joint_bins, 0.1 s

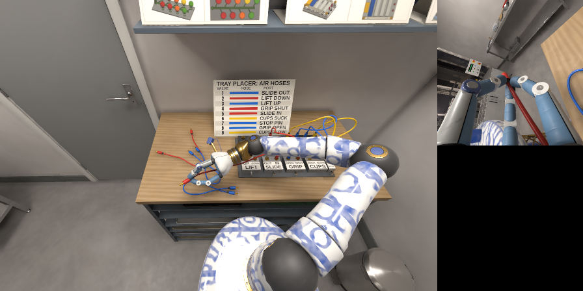R joints 55 74 75 125 5 45 75, 330 241 184, -39 88 -26, 10 -24 -97, 6, tips 0 -16 146, 7 4 147, -7 4 146. Torso joints 596. Base. Head 0 50. Camera 17 151 736, 64 0 -77, 0 -100 0

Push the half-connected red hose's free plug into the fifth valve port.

127 128 128 128 128 127 128 4 128 130 128 128 128 128 128 128 128 128 128 128 128 128 128
